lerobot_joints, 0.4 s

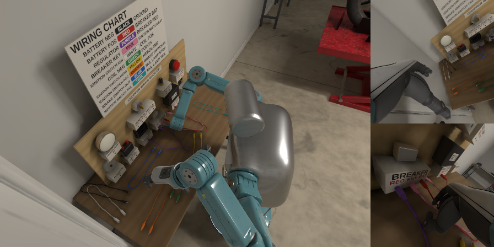R joints 115 19 -127 105 -104 90 -7, 515 -194 840, 21 2 -98, 11 -99 0, 12, tips 17 28 107, 17 66 108, 7 43 74. L joints 33 124 32 107 125 -93 32, 329 341 1283, 0 0 -100, -100 0 0, 96, tips 15 12 123, 21 -106 124, 4 -106 125. Torso joints 232. Base. Camera 171 576 1927, 20 -59 -78, -97 -25 -6
{"right_j1.pos": 115.0, "right_j2.pos": 19.3, "right_j3.pos": -127.2, "right_j4.pos": 104.7, "right_j5.pos": -103.7, "right_j6.pos": 89.7, "right_j7.pos": -6.9, "right_grip.pos": 13, "right_thumb_x.pos": 17.1, "right_thumb_y.pos": 27.8, "right_thumb_z.pos": 106.6, "right_index_x.pos": 17.4, "right_index_y.pos": 66.3, "right_index_z.pos": 107.8, "right_middle_x.pos": 6.6, "right_middle_y.pos": 43.5, "right_middle_z.pos": 74.0, "left_j1.pos": 33.4, "left_j2.pos": 123.8, "left_j3.pos": 32.1, "left_j4.pos": 107.1, "left_j5.pos": 125.2, "left_j6.pos": -92.5, "left_j7.pos": 31.8, "left_grip.pos": 100, "left_thumb_x.pos": 15.1, "left_thumb_y.pos": 12.0, "left_thumb_z.pos": 123.1, "left_index_x.pos": 21.2, "left_index_y.pos": -105.6, "left_index_z.pos": 124.2, "left_middle_x.pos": 4.1, "left_middle_y.pos": -106.2, "left_middle_z.pos": 125.3, "t1.pos": 231.7, "forward.pos": 0.0, "left.pos": 0.0, "turn_left.pos": 0.0}

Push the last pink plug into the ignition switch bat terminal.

{"right_j1.pos": 113.0, "right_j2.pos": 18.8, "right_j3.pos": -128.0, "right_j4.pos": 103.8, "right_j5.pos": -105.3, "right_j6.pos": 88.7, "right_j7.pos": -6.0, "right_grip.pos": 13, "right_thumb_x.pos": 17.1, "right_thumb_y.pos": 28.0, "right_thumb_z.pos": 106.6, "right_index_x.pos": 17.1, "right_index_y.pos": 66.2, "right_index_z.pos": 108.5, "right_middle_x.pos": 6.6, "right_middle_y.pos": 43.5, "right_middle_z.pos": 74.2, "left_j1.pos": 33.4, "left_j2.pos": 123.8, "left_j3.pos": 32.1, "left_j4.pos": 107.1, "left_j5.pos": 125.2, "left_j6.pos": -92.5, "left_j7.pos": 31.8, "left_grip.pos": 100, "left_thumb_x.pos": 15.1, "left_thumb_y.pos": 12.0, "left_thumb_z.pos": 123.1, "left_index_x.pos": 21.2, "left_index_y.pos": -105.6, "left_index_z.pos": 124.2, "left_middle_x.pos": 4.1, "left_middle_y.pos": -106.2, "left_middle_z.pos": 125.3, "t1.pos": 231.7, "forward.pos": 0.0, "left.pos": 0.0, "turn_left.pos": 0.0}
